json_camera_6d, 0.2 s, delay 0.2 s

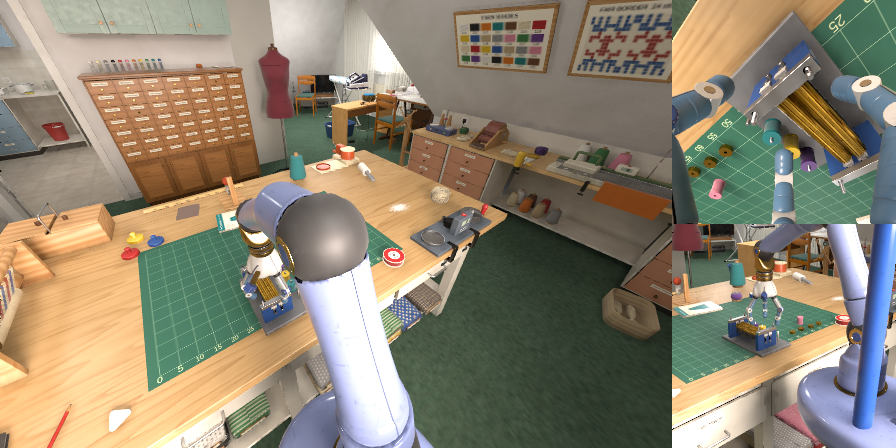R -180 183 690, 0 80 60, -79 -37 50, 84, tips 0 -51 147, 43 25 147, -43 25 147. Camera 690, 0 -80 -60
{"arm": {"position": [-0.180, 0.183, 0.690], "rotation": [-0.616, 0.470, -0.632, -0.788, -0.366, 0.495], "gripper": 0.084, "thumb": [0.000, -0.051, 0.147], "index": [0.043, 0.025, 0.147], "middle": [-0.043, 0.025, 0.147]}}

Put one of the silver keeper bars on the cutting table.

{"arm": {"position": [-0.183, 0.185, 0.688], "rotation": [-0.366, 0.556, -0.746, -0.930, -0.217, 0.295], "gripper": 0.139, "thumb": [0.000, -0.079, 0.147], "index": [0.069, 0.040, 0.147], "middle": [-0.069, 0.040, 0.147]}}
